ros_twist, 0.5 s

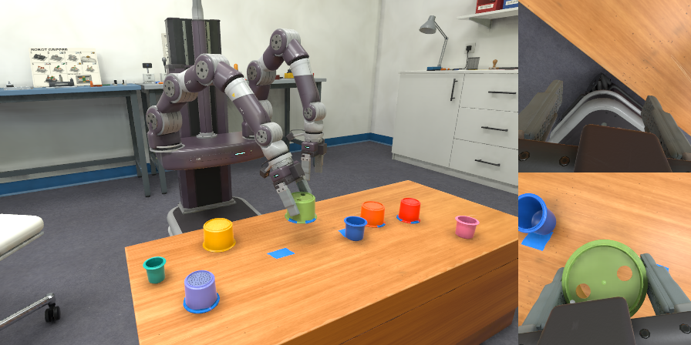R 571 88 120, 44 24 -86, 48 -88 1, 81. L 346 278 123, 0 0 -100, 50 -87 0, 94. Base. Camera 1261 -360 486, -86 40 -31, 42 90 -2

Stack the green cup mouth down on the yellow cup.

right_twist: {linear: {x: -0.009, y: -0.033, z: 0.038}, angular: {x: 0.00, y: 0.00, z: -0.04}}
right_gripper: {position: 0.073}
left_twist: {linear: {x: 0.000, y: 0.000, z: 0.000}, angular: {x: 0.00, y: 0.00, z: 0.00}}
left_gripper: {position: 0.094}
cmd_vel: {linear: {x: 0.000, y: 0.000}, angular: {z: 0.000}}
